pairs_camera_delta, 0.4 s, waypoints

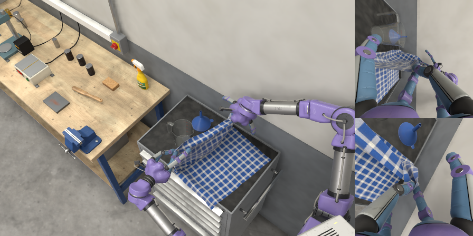R 316 -14 1717, 1 13 99, 78 -62 7, 0, tips 0 -9 181, 115 0 177, 1 7 182, -115 0 177. L -21 172 1614, 56 -59 58, -56 -79 -26, 0, tips 0 7 180, 115 0 177, -11 -2 180, -116 0 177. Camera 1640, -7 -59 -81

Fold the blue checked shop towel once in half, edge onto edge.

R: position x=+0 y=-1 z=+0 rotation rx=+0.1 ry=-0.1 rz=+0.1 thumb thumb_x=+0 thumb_y=+18 thumb_z=-11 index index_x=+1 index_y=+0 index_z=-1 middle middle_x=-2 middle_y=-25 middle_z=-14 ring ring_x=+0 ring_y=+0 ring_z=+0 | L: position x=+0 y=+0 z=+0 rotation rx=+0.0 ry=+0.0 rz=+0.1 grip=+1 thumb thumb_x=+0 thumb_y=-16 thumb_z=-10 index index_x=+0 index_y=+0 index_z=+0 middle middle_x=+11 middle_y=+21 middle_z=-12 ring ring_x=+0 ring_y=+0 ring_z=+0
